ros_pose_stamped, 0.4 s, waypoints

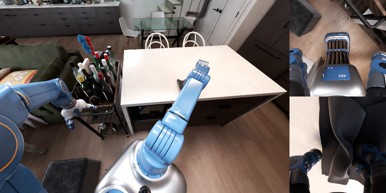R 97 -808 42, 0 -4 -100, 75 66 -2, 55, tips 0 -40 116, 15 38 117, -15 38 117. L 447 -25 195, 0 0 -100, 0 -100 0, 115, tips 0 72 116, 15 -71 117, -15 -71 117. Camera 28 -58 684, 39 -47 -79, -77 -64 0
right_pose: {position: {x: 0.0970, y: -0.8081, z: 0.0420}, orientation: {x: 0.414, y: 0.910, z: -0.017, w: 0.008}}
right_gripper: {position: 0.0552}
right_thumb: {thumb_x: 0.0000, thumb_y: -0.0396, thumb_z: 0.1160}
right_index: {index_x: 0.0148, index_y: 0.0384, index_z: 0.1174}
right_middle: {middle_x: -0.0152, middle_y: 0.0381, middle_z: 0.1173}
left_pose: {position: {x: 0.4468, y: -0.0255, z: 0.1949}, orientation: {x: 1.000, y: 0.000, z: 0.000, w: 0.000}}
left_gripper: {position: 0.1146}
left_thumb: {thumb_x: 0.0000, thumb_y: 0.0720, thumb_z: 0.1156}
left_index: {index_x: 0.0152, index_y: -0.0706, index_z: 0.1173}
left_middle: {middle_x: -0.0152, middle_y: -0.0706, middle_z: 0.1173}

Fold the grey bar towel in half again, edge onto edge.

right_pose: {position: {x: 0.0601, y: -0.8392, z: 0.0476}, orientation: {x: 0.414, y: 0.907, z: -0.073, w: 0.035}}
right_gripper: {position: 0.0553}
right_thumb: {thumb_x: 0.0000, thumb_y: -0.0397, thumb_z: 0.1159}
right_index: {index_x: 0.0148, index_y: 0.0385, index_z: 0.1174}
right_middle: {middle_x: -0.0152, middle_y: 0.0380, middle_z: 0.1171}
left_pose: {position: {x: 0.4470, y: -0.0253, z: 0.1948}, orientation: {x: 1.000, y: 0.000, z: 0.000, w: 0.000}}
